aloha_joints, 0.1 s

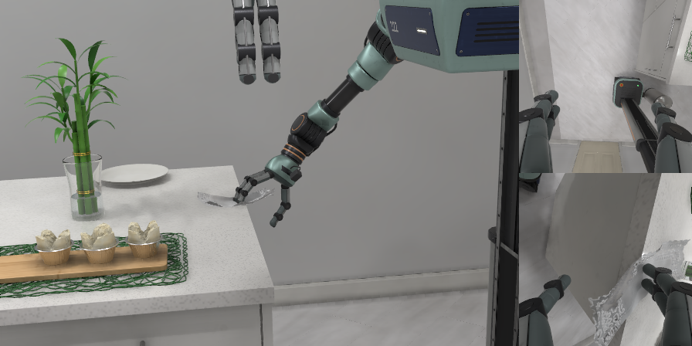R joints -36 57 68 138 -31 -99, 313 -578 885, 60 22 -77, 73 26 64, 101, tips 0 -59 146, 12 60 146, -12 60 146. L joints -6 142 117 -43 63 -72, 410 362 1344, 0 0 -100, 0 -100 0, 126, tips 0 75 145, 12 -74 147, -12 -74 147. Torso joints 906. Camera 485 1097 1415, -10 -96 -25, -99 12 -4
[-0.113, 2.484, 2.047, -0.753, 1.094, -1.250, 1.00, 0.000, 0.075, 0.145, 0.012, -0.074, 0.147, -0.012, -0.074, 0.147, -0.624, 0.991, 1.183, 2.406, -0.544, -1.721, 0.80, 0.000, -0.059, 0.146, 0.012, 0.060, 0.146, -0.012, 0.060, 0.146, 0.906]

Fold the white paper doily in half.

[-0.114, 2.485, 2.046, -0.752, 1.092, -1.251, 1.00, 0.000, 0.075, 0.145, 0.012, -0.074, 0.147, -0.012, -0.074, 0.147, -0.565, 0.930, 1.095, 2.523, -0.619, -1.894, 0.77, 0.000, -0.056, 0.147, 0.012, 0.058, 0.147, -0.012, 0.056, 0.147, 0.906]
